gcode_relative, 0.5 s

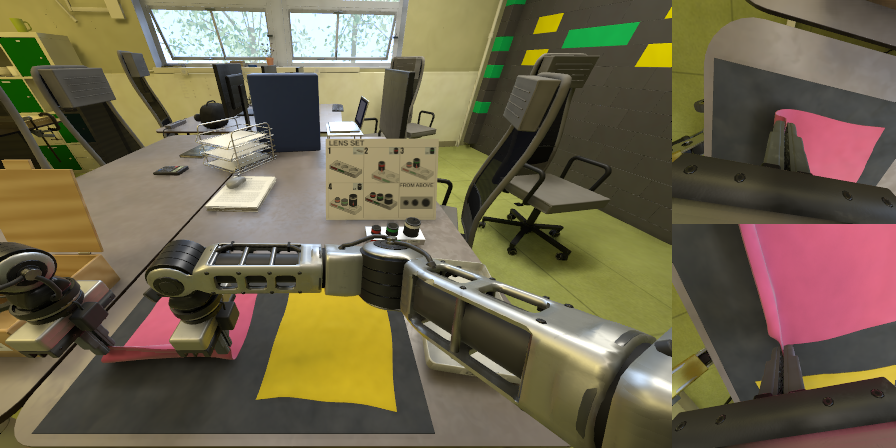R 399 116 59, 0 0 -100, 96 -28 0, 3. L 460 333 62, 0 0 -100, 96 -28 0, 3. Base. Camera 124 -25 498, 78 -23 -58, -28 -96 0

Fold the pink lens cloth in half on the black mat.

T1 G91 G1 X96.3 Y-28.7 Z1.3 A1.3 B-2.1 C0.0 S4.1
T2 G91 G1 X97.4 Y-28.4 Z-0.3 A-0.3 B-0.4 C0.0 S5.0
